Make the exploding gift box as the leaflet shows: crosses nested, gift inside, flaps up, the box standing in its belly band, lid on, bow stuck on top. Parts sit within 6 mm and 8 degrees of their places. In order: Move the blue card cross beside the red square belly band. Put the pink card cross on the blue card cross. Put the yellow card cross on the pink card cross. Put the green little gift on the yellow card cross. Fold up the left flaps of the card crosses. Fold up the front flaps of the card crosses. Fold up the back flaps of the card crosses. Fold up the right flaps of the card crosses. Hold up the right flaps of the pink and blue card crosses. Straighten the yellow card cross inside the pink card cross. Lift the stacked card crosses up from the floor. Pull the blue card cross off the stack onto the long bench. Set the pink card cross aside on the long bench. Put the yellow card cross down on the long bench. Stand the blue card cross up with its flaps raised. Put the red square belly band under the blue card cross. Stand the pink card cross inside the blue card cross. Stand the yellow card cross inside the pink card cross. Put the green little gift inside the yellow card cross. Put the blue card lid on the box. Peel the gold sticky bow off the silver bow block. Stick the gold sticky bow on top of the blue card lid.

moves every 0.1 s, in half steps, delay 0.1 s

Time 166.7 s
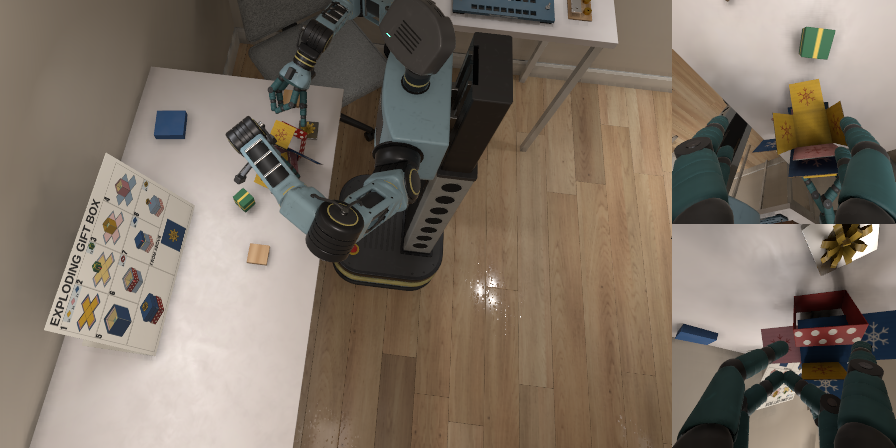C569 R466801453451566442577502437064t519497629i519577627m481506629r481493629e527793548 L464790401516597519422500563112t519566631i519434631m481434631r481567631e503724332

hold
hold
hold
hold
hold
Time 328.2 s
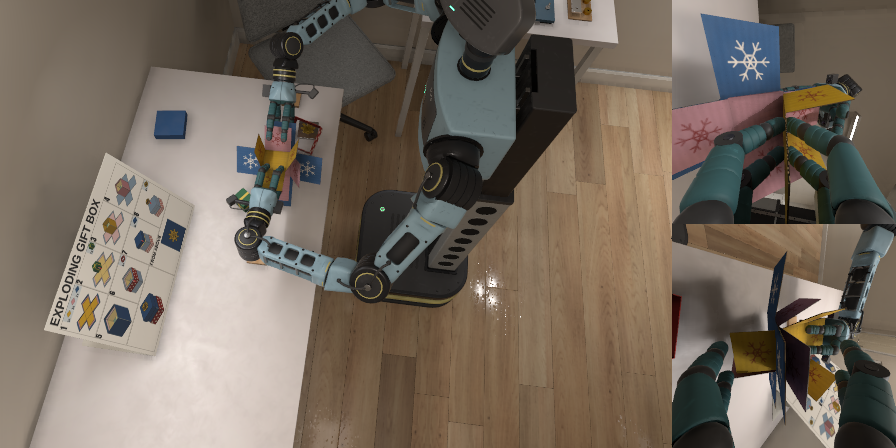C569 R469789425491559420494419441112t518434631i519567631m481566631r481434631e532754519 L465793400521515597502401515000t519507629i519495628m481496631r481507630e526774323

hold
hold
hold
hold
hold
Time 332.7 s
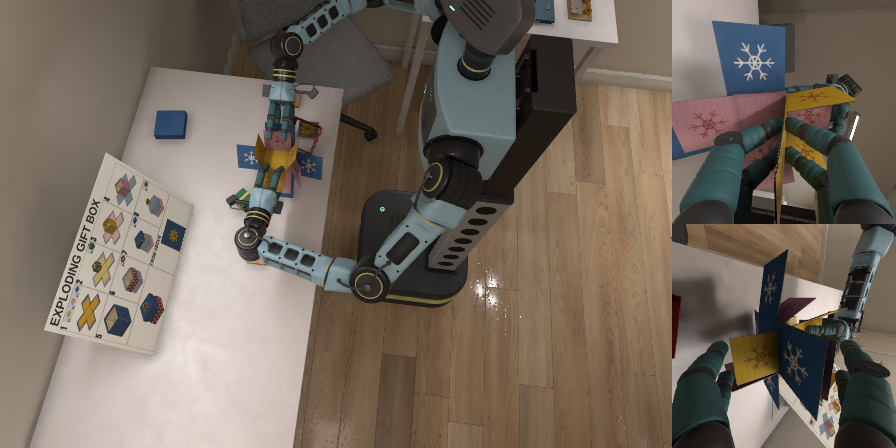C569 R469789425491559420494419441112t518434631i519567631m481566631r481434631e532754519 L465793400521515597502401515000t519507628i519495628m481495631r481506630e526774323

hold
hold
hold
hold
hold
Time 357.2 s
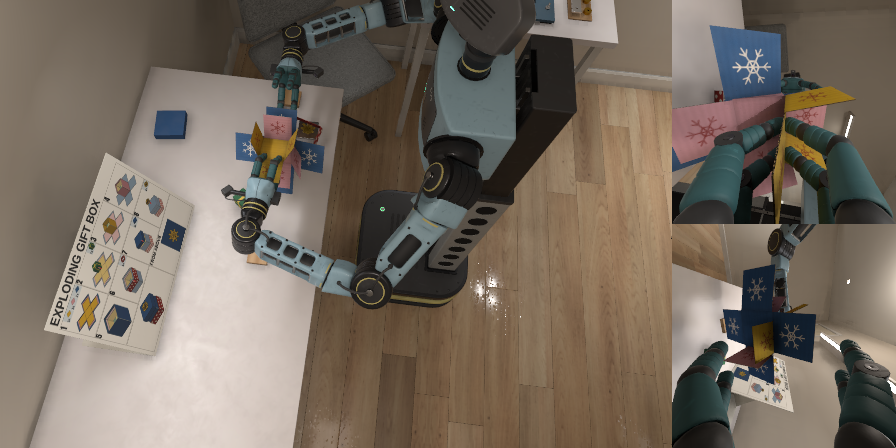C569 R472780443490491401501400509112t518434631i519566631m481566631r481434631e551773519 L465778399521516597502401515000t519506628i519495628m481496630r481506630e526771319

hold
hold
hold
hold
hold
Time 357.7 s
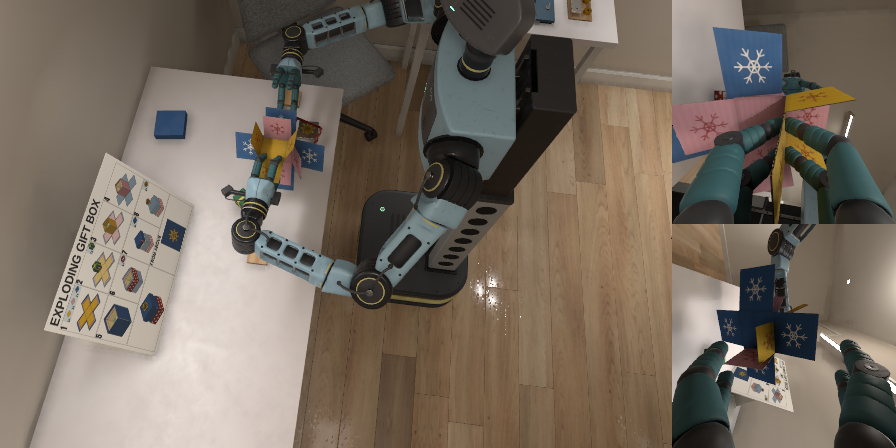C569 R472780443490491401501400509112t518434631i519566631m481566631r481434631e551773519 L465778399521516597502401515000t519506628i519495628m481496630r481506630e526771319

hold
hold
hold
hold
hold
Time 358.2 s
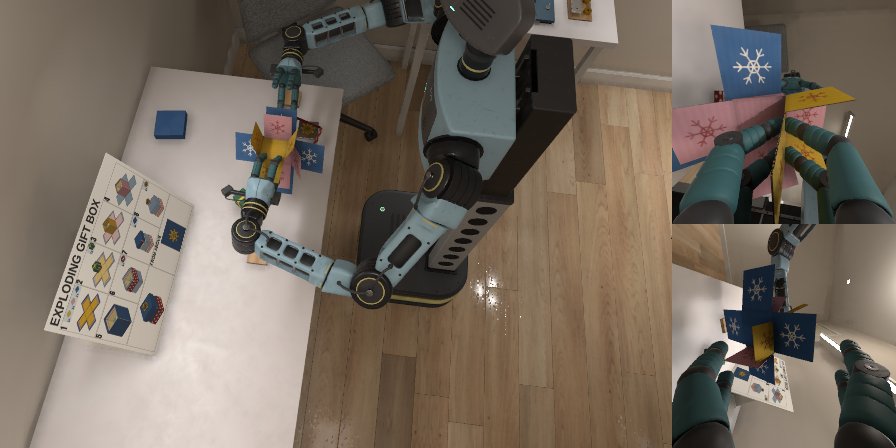C569 R472780443490491401501400509112t518434631i519566631m481566631r481434631e551773519 L465778399521516597502401515000t519506628i519496628m481496630r481506630e526771319

hold
hold
hold
hold
hold
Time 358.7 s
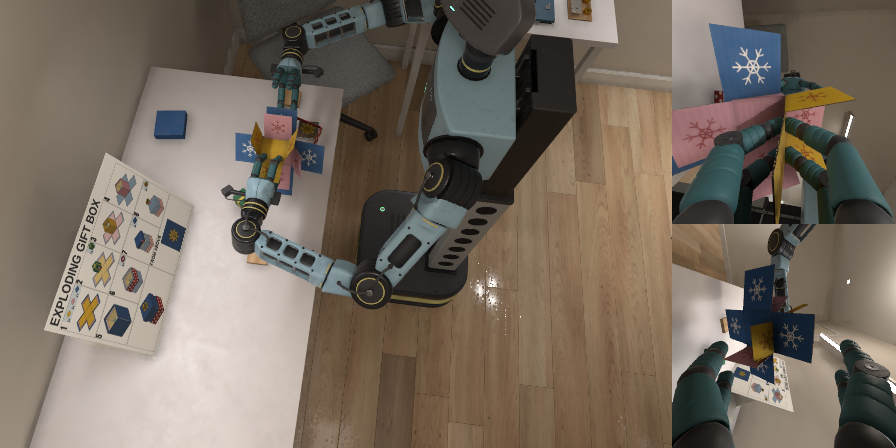C569 R472780443490491401501400509112t518434631i519566631m481566631r481434631e551773519 L465778399521516597502401515000t519506628i519496628m481496630r481506630e526771319

hold
hold
hold
hold
hold
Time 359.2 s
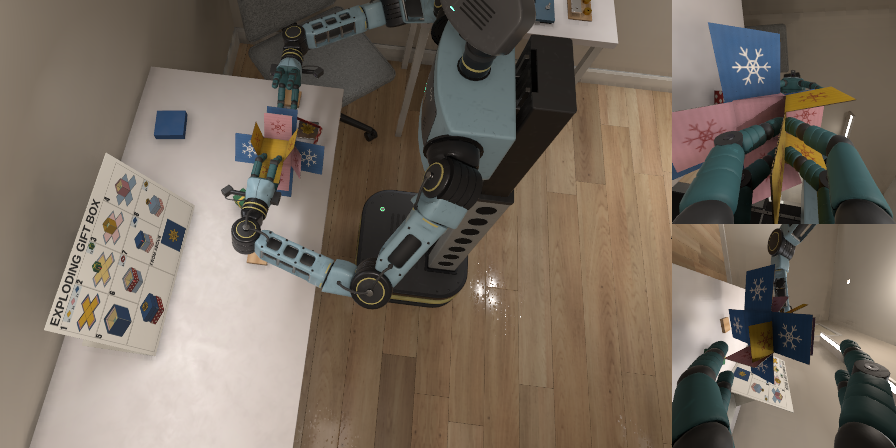C569 R472780443490491401501400509112t518434631i519566631m481566631r481434631e551773519 L465778399521516597502401515000t519506628i519496628m481496630r481506630e526771319

hold
hold
hold
hold
hold
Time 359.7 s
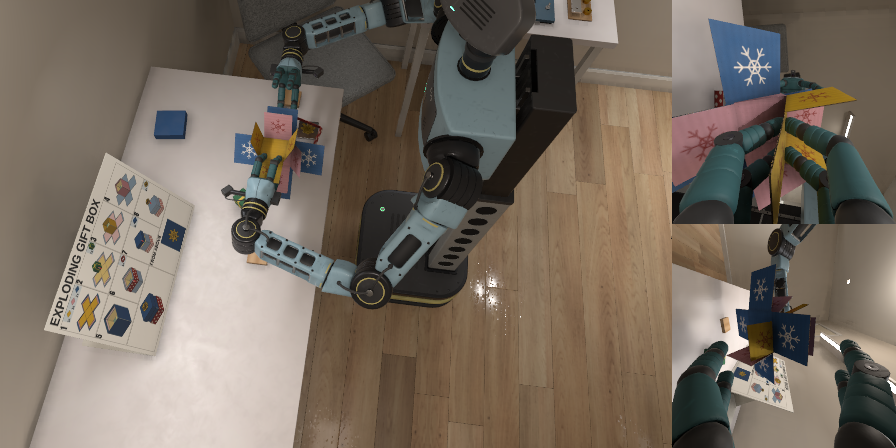C569 R472780443490491401501400509112t518434631i519566631m481566631r481434631e551773519 L465778399521515597502401515000t519506628i519496628m481496630r481506630e526771319

hold
hold
hold
hold
hold
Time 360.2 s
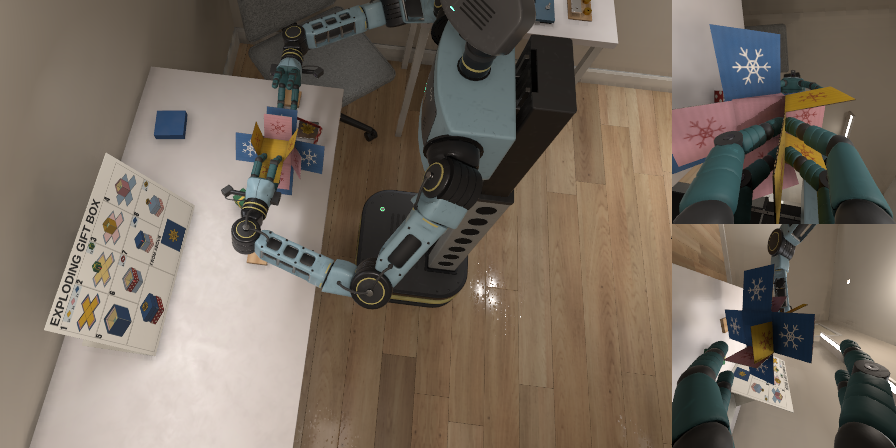C569 R472780443490491401501400509112t518434631i519566631m481566631r481434631e551773519 L465778399521516597502401515000t519506628i519496628m481496630r481506630e526771319

hold
hold
hold
hold
hold
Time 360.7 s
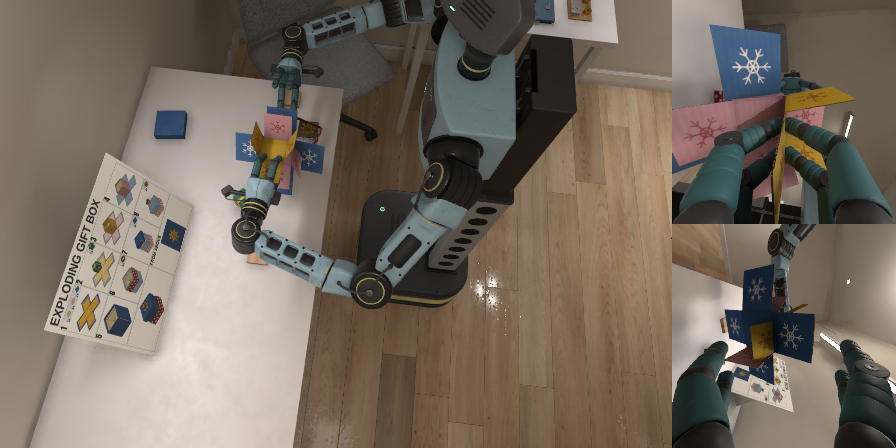C569 R472780443490491401501400509112t518434631i519566631m481566631r481434631e551773519 L465778399521515597502401515000t519506628i519496628m481496630r481506630e526771319

hold
hold
Li500529478m500536470
hold
hold
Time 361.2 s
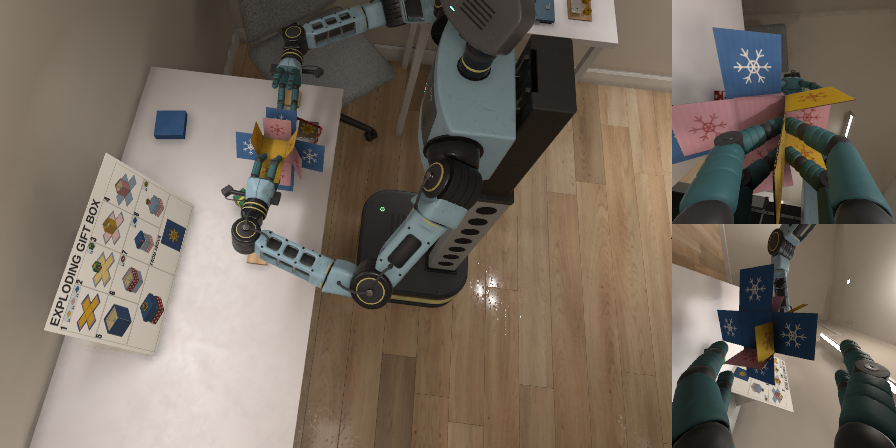C569 R472780443490491401501400509112t518434631i519566631m481566631r481434631e551773519 L465778399521516597502401515000t519506628i519496628m481496630r481506630e526771319

hold
hold
hold
hold
hold
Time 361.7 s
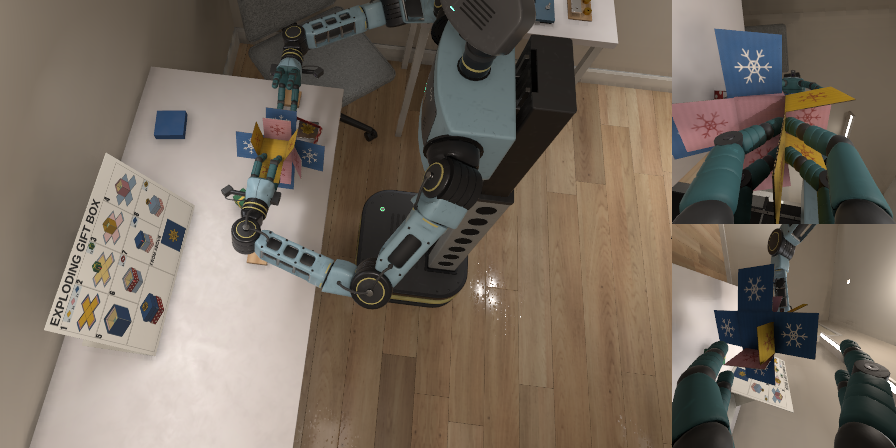C569 R472780443490491401501400509112t518434631i519566631m481566631r481434631e551773519 L465778399521516597502401515000t519506628i519496628m481496630r481506630e526771319

hold
hold
hold
hold
hold
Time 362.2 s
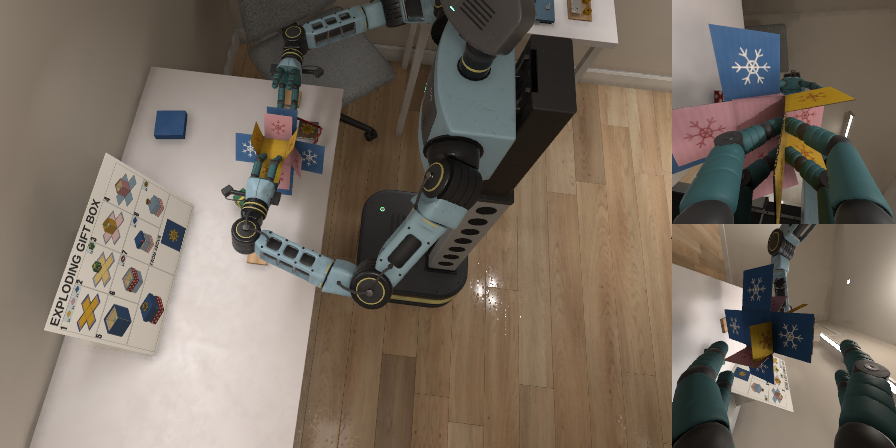C569 R472780443490491401501400509112t518434631i519566631m481566631r481434631e551773519 L465778399521516597502401515000t519506628i519496628m481496630r481506630e526771319

hold
hold
hold
hold
hold
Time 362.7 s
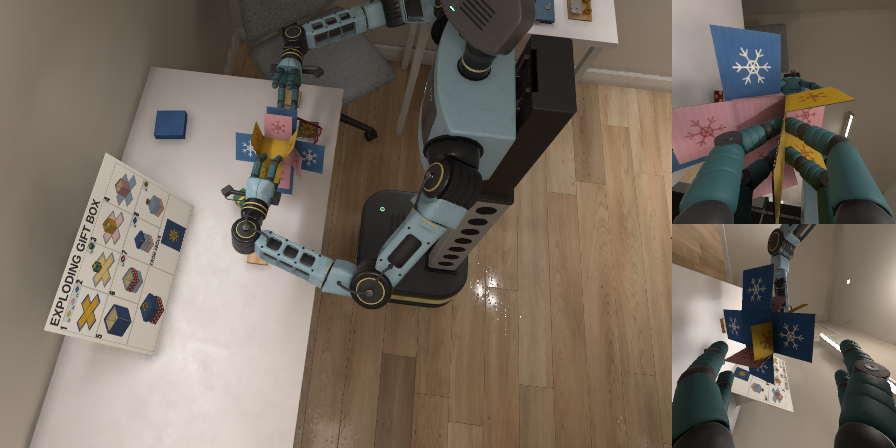C569 R472780443490491401501400509112t518434631i519566631m481566631r481434631e551773519 L465778399521516597502401515000t519506628i519496628m481496630r481506630e526771319

hold
hold
hold
hold
hold
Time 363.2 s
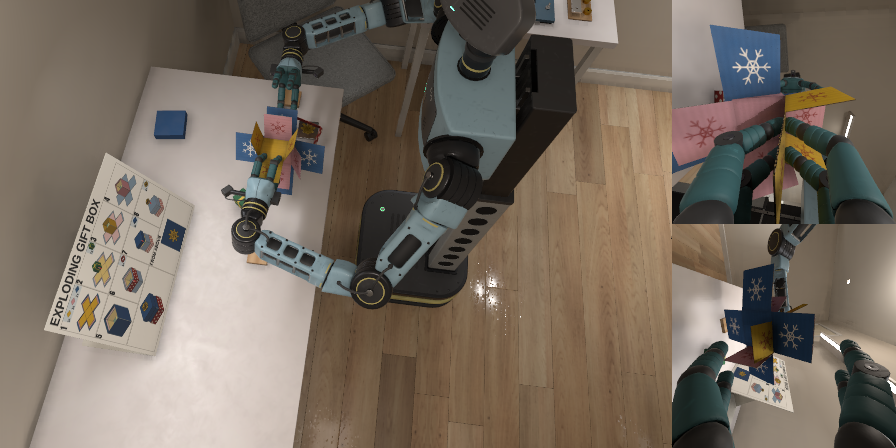C569 R472780443490491401501400509112t518434631i519566631m481566631r481434631e551773519 L465778399521516597502401515000t519506628i519496628m481496630r481506630e526771319

hold
hold
hold
hold
hold
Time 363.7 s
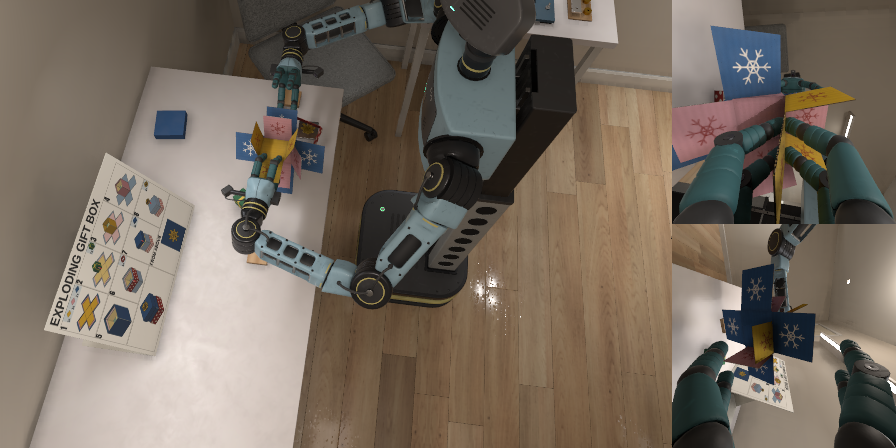C569 R472780443490491401501400509112t518434631i519566631m481566631r481434631e551773519 L465778399521515597502401515000t519506628i519496628m481496630r481506630e526771319

hold
hold
hold
hold
hold
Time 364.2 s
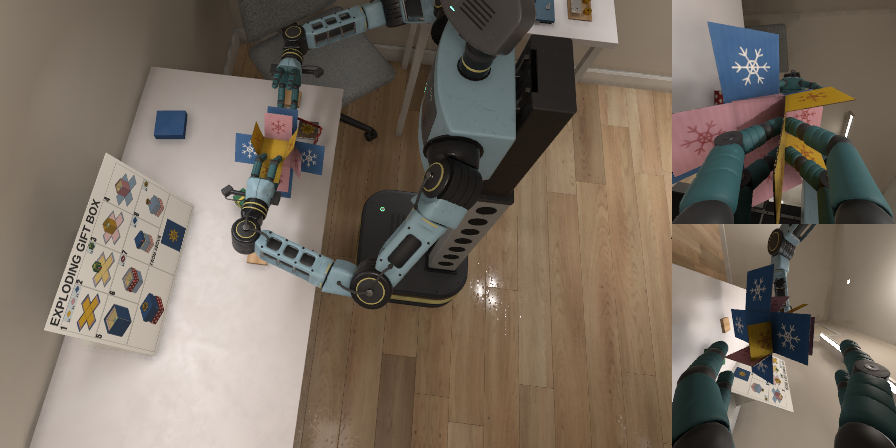C569 R472780443490491401501400509112t518434631i519566631m481566631r481434631e551773519 L465778399521516597502401515000t519506628i519496628m481496630r481506630e526771319

hold
hold
hold
hold
hold
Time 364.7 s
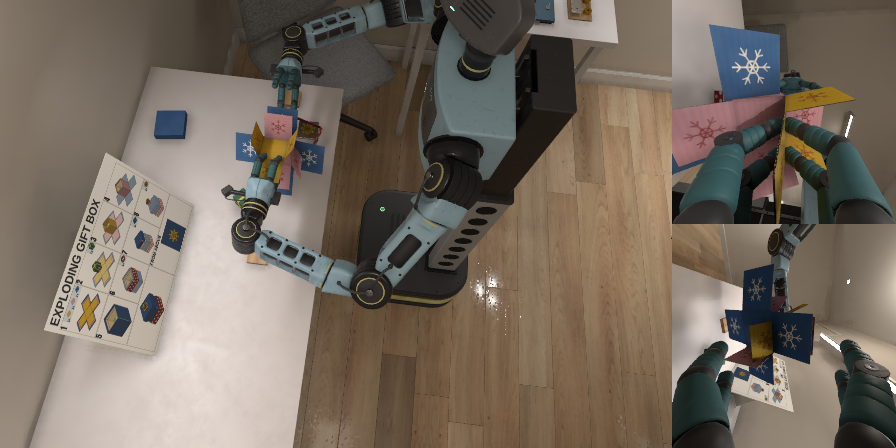C569 R472780443490491401501400509112t518434631i519566631m481566631r481434631e551773519 L465778399521516597502401515000t519506628i519496628m481496630r481506630e526771319

hold
hold
hold
hold
hold
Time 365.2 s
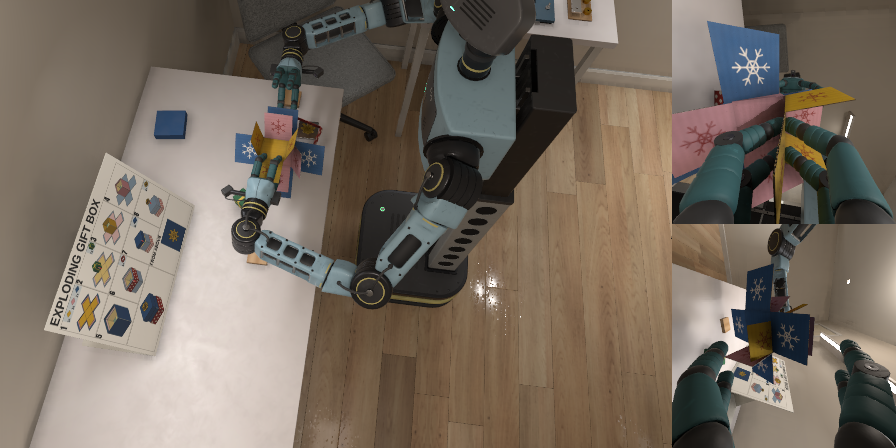C569 R472780443490491401501400509112t518434631i519566631m481566631r481434631e551773519 L465778399521516597502401515000t519506628i519496628m481496630r481506630e526771319

hold
hold
hold
hold
hold
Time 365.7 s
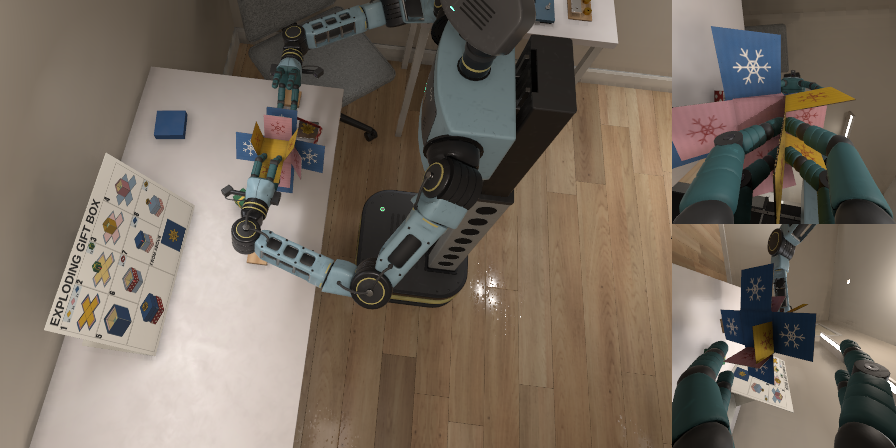C569 R472780443490491401501400509112t518434631i519566631m481566631r481434631e551773519 L465778399521516597502401515000t519506628i519496628m481496630r481506630e526771319

hold
hold
hold
hold
hold
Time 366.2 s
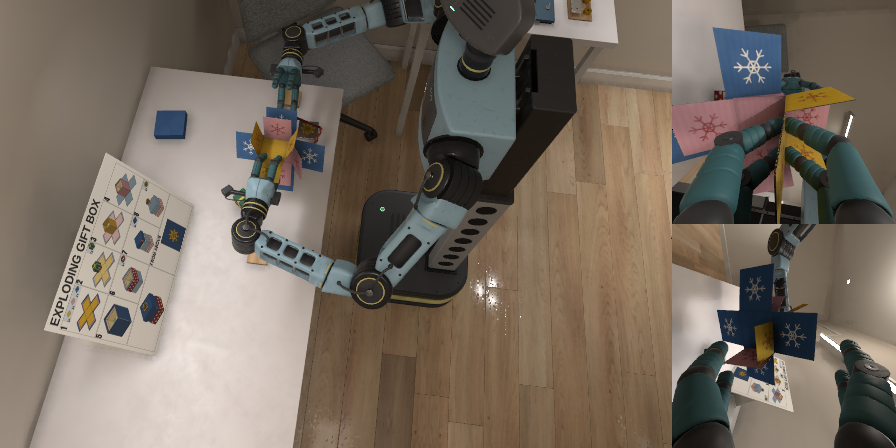C569 R472780443490491401501400509112t518434631i519566631m481566631r481434631e551773519 L465778399521516597502401515000t519506628i519496628m481496630r481506630e526771319

hold
hold
hold
hold
hold
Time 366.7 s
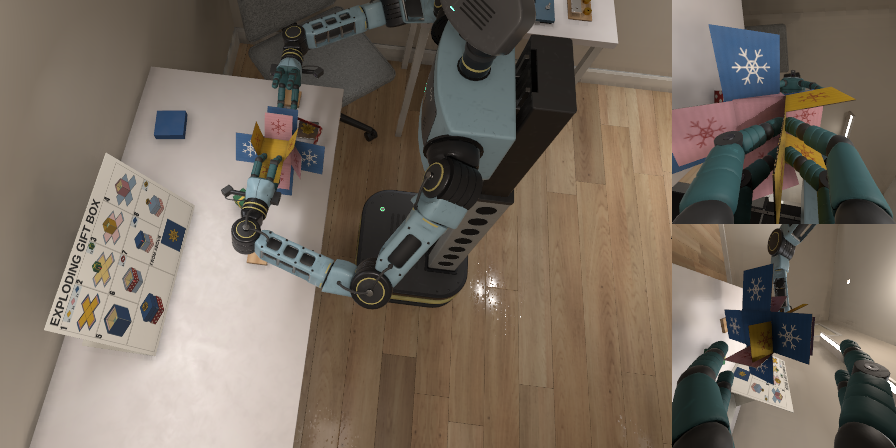C569 R472780443490491401501400509112t518434631i519566631m481566631r481434631e551773519 L465778399521516597502401515000t519506628i519496628m481496630r481506630e526771319

hold
hold
hold
hold
hold
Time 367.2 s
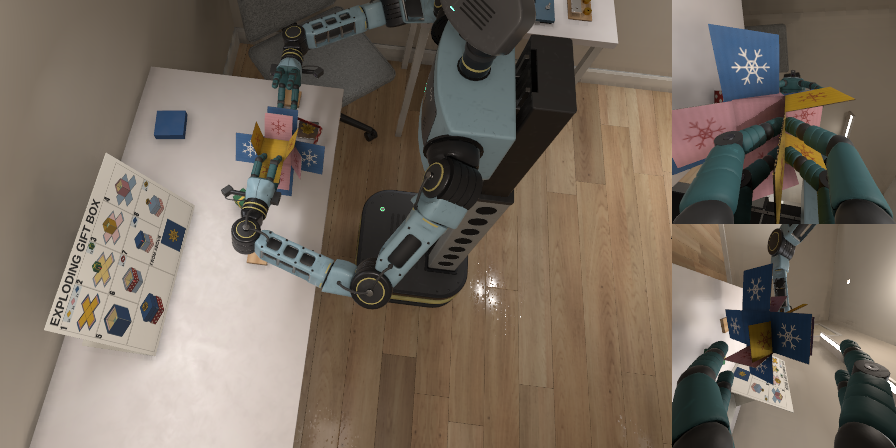C569 R472780443490491401501400509112t518434631i519566631m481566631r481434631e551773519 L465778399521516597502401515000t519506628i519496628m481496630r481506630e526771319

hold
hold
hold
hold
hold
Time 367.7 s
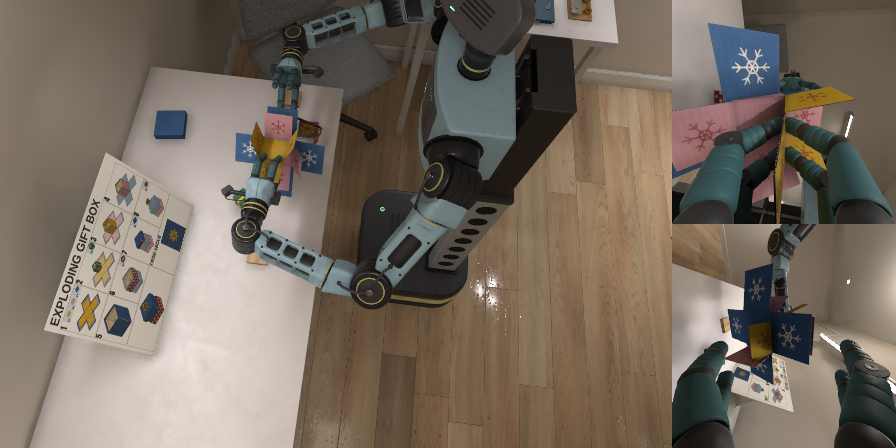C569 R472780443490491401501400509112t518434631i519566631m481566631r481434631e551773519 L465778399521516597502401515000t519506628i519496628m481496630r481506630e526771319

hold
hold
hold
hold
hold
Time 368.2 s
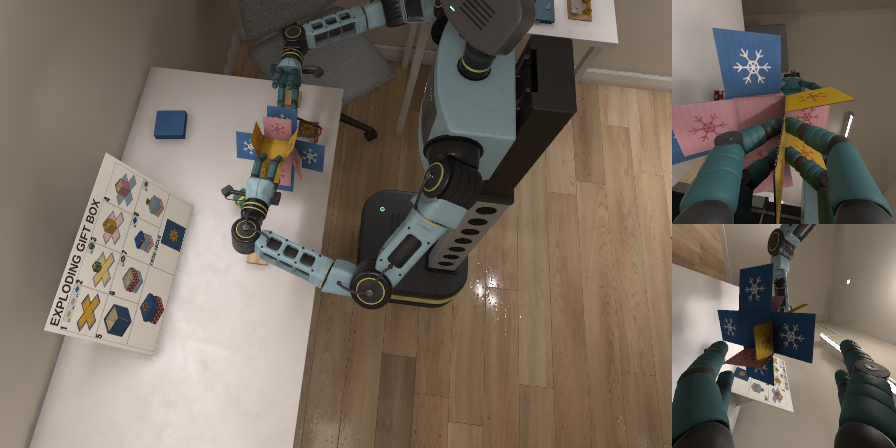C569 R472780443490491401501400509112t518434631i519566631m481566631r481434631e551773519 L465778399521515597502401515000t519506628i519496628m481496630r481506630e526771319

hold
hold
hold
hold
hold
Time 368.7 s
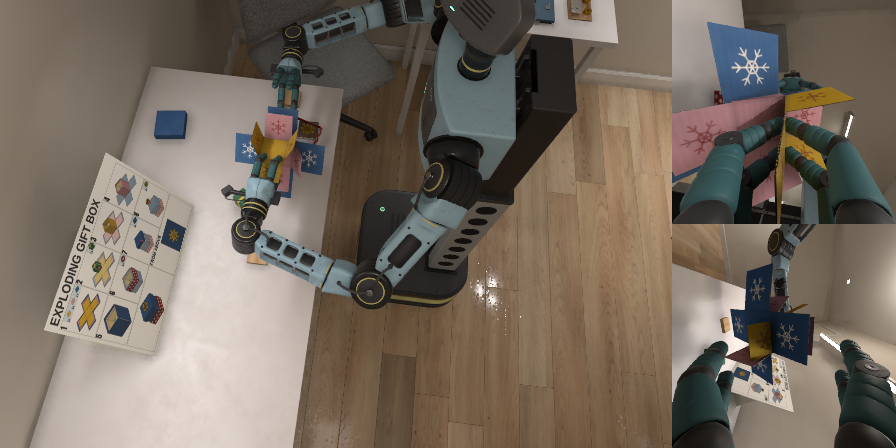C569 R472780443490491401501400509112t518434631i519566631m481566631r481434631e551773519 L465778399521515597502401515000t519506628i519496628m481496630r481506630e526771319

hold
hold
hold
hold
hold
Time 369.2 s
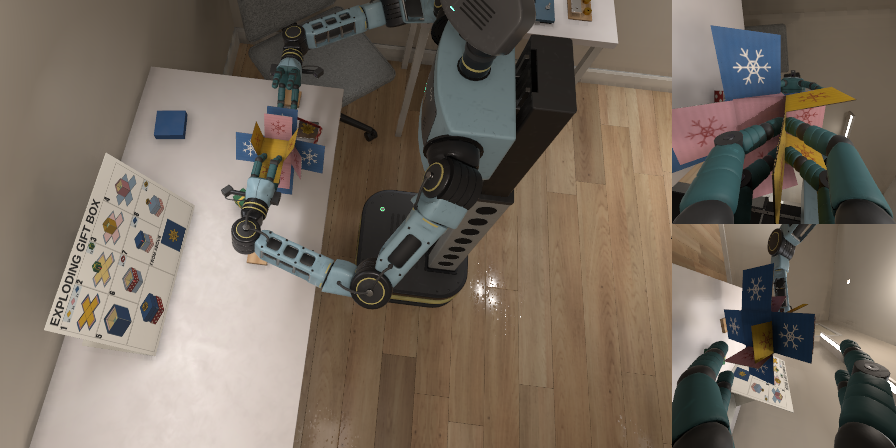C569 R472780443490491401501400509112t518434631i519566631m481566631r481434631e551773519 L465778399521515597502401515000t519506628i519496628m481496630r481506630e526771319

hold
Li500528479r500467474
hold
hold
hold
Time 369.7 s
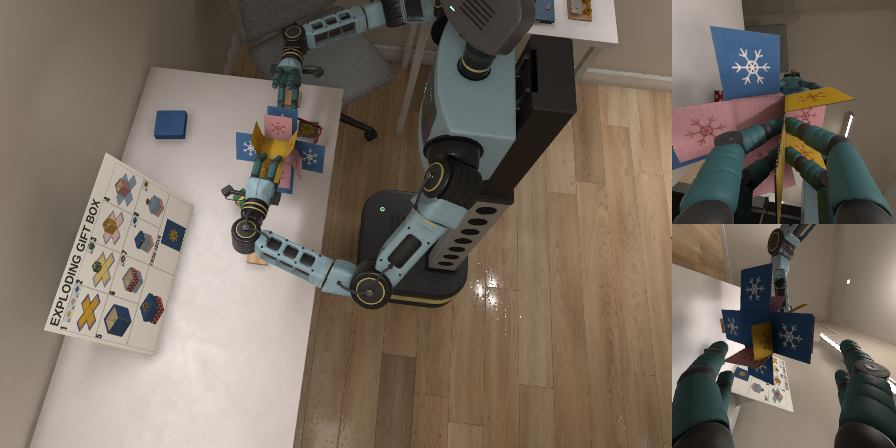C569 R472780443490491401501400509112t518434631i519566631m481566631r481434631e551773519 L465778399521516597502401515000t519506628i519496628m481496630r481506630e526771319

hold
hold
hold
hold
hold
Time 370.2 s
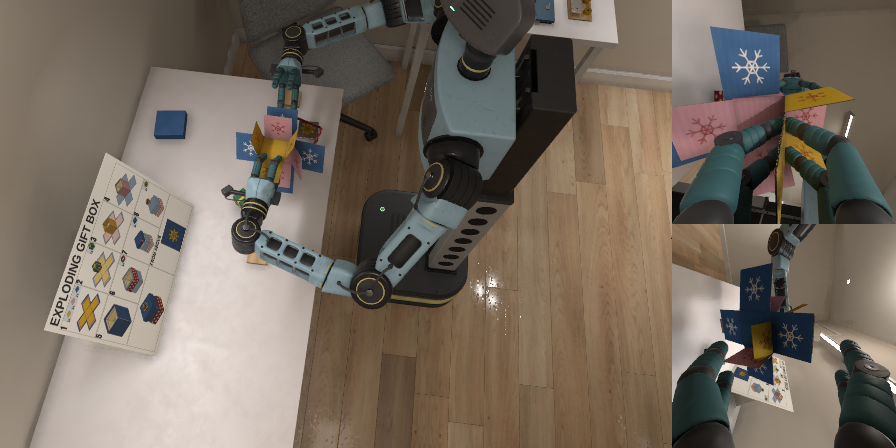C569 R472780443490491401501400509112t518434631i519566631m481566631r481434631e551773519 L465778399521515597502401515000t519506628i519496628m481496630r481506630e526771319

hold
hold
hold
hold
hold
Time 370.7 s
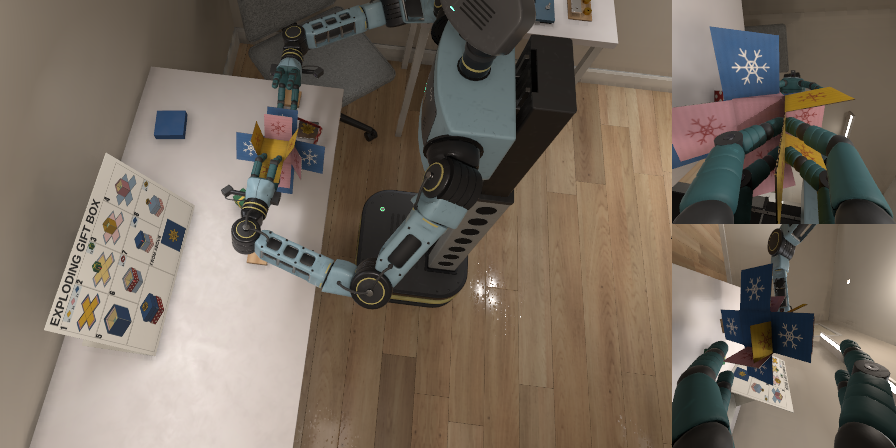C569 R472780443490491401501400509112t518434631i519566631m481566631r481434631e551773519 L465778399521516597502401515000t519506628i519496628m481496630r481506630e526771319

hold
hold
hold
hold
hold
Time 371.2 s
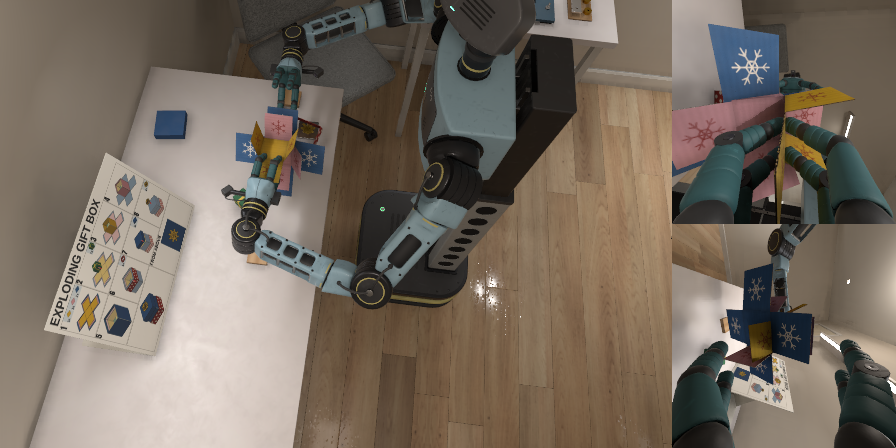C569 R472780443490491401501400509112t518434631i519566631m481566631r481434631e551773519 L465778399521515597502401515000t519506628i519496628m481496630r481506630e526771319

hold
hold
hold
hold
hold
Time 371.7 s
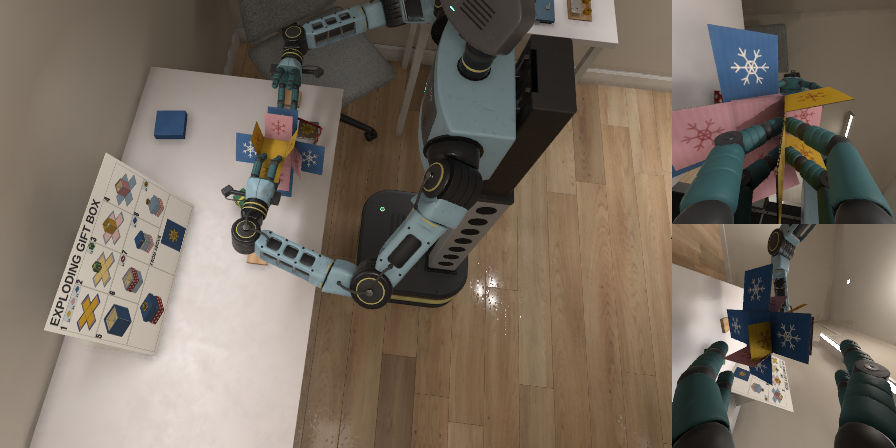C569 R472780443490491401501400509112t518434631i519566631m481566631r481434631e551773519 L465778399521516597502401515000t519506628i519496628m481496630r481506630e526771319

hold
hold
hold
hold
hold
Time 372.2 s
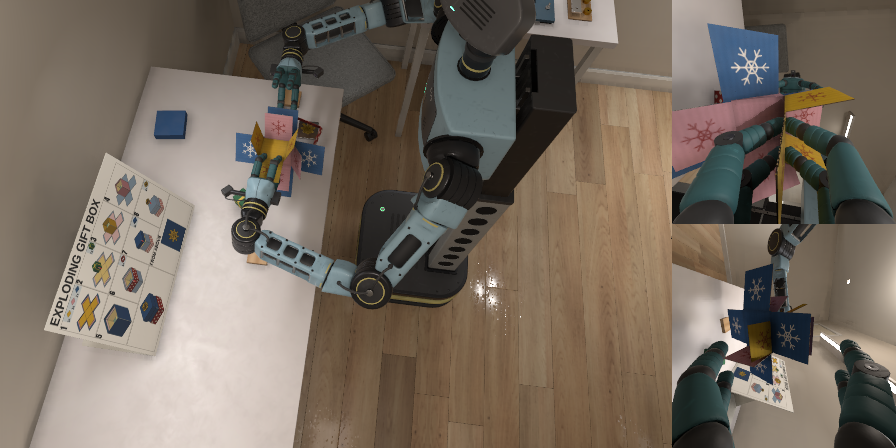C569 R472780443490491401501400509112t518434631i519566631m481566631r481434631e551773519 L465778399521515597502401515000t519506628i519496628m481496630r481506630e526771319

hold
hold
hold
hold
hold
